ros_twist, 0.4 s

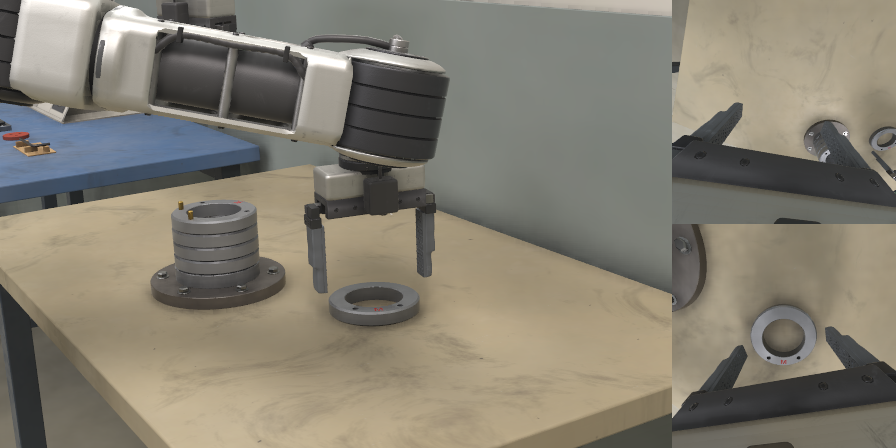R 439 -180 43, 0 0 -100, 94 -33 0, 110. L 476 222 205, 0 0 -100, 15 -99 0, 110. Base. Camera -257 -1039 420, 58 77 -28, 79 -61 -4

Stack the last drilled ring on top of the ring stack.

right_twist: {linear: {x: -0.003, y: 0.001, z: -0.048}, angular: {x: 0.00, y: 0.00, z: 0.00}}
right_gripper: {position: 0.110}
left_twist: {linear: {x: 0.000, y: 0.000, z: 0.000}, angular: {x: 0.00, y: 0.00, z: 0.00}}
left_gripper: {position: 0.110}
cmd_vel: {linear: {x: 0.000, y: 0.000}, angular: {z: 0.000}}
